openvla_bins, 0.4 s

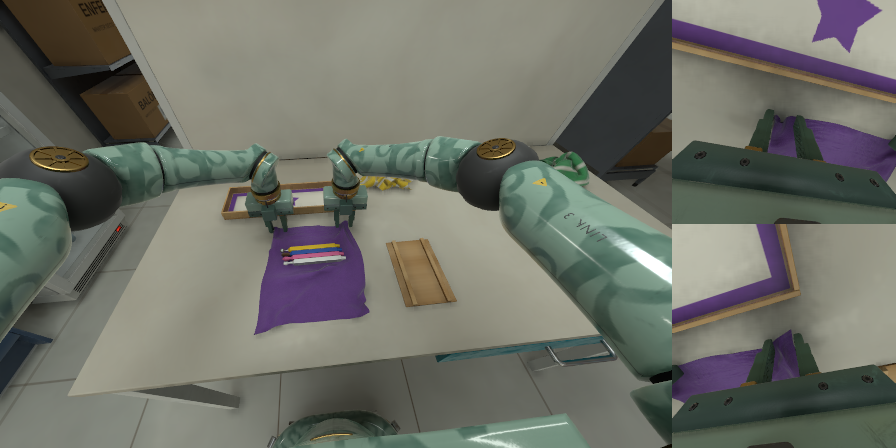R 23 -5 665, 0 66 75, 100 -4 4, 28. L -166 10 651, 1 66 75, 99 -8 6, 29. Base. Head -6 49. Camera 1309, 0 -66 -75

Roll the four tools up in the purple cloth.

125 128 128 128 128 127 44 131 128 128 129 129 128 44 128 128 128 128 128
